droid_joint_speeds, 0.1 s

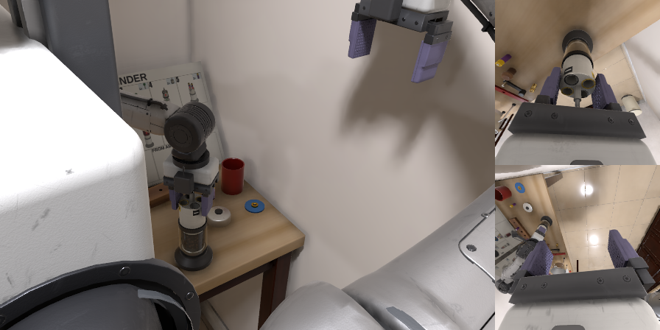R joints 98 6 -70 77 -87 112 -107, 527 39 508, 0 0 -100, 0 -100 0, 94. L joints 40 65 -63 125 63 -86 94, 370 306 154, 0 0 -100, 61 -80 0, 52. Torso joints 581. Base. Camera 29 -279 692, 53 65 -55, 79 -61 5

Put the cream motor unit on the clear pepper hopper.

[0.00, 0.00, 0.00, 0.00, 0.00, 0.00, 0.00, 0.00, -0.06, -0.03, -0.03, -0.07, -0.07, 0.06, -0.03, 0.55, 0.000, 0.000, 0.000, 0.00]
